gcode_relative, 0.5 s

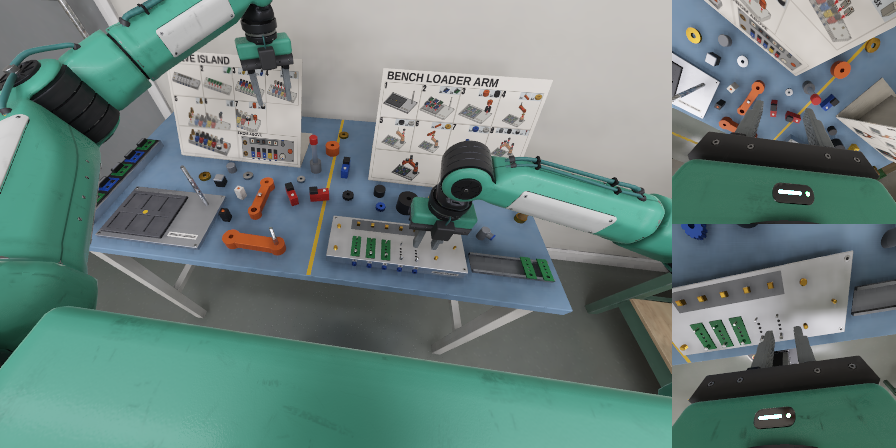R 443 -149 81, 0 0 -100, 0 -100 0, 29. L 713 245 243, 0 0 -100, 44 -90 0, 60. Base. Camera 129 10 548, 58 8 -81, 14 -99 0

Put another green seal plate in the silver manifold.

T1 G91 G1 X2.8 Y-142.5 Z-6.4
T2 G91 G1 X-0.1 Y-0.7 Z0.2
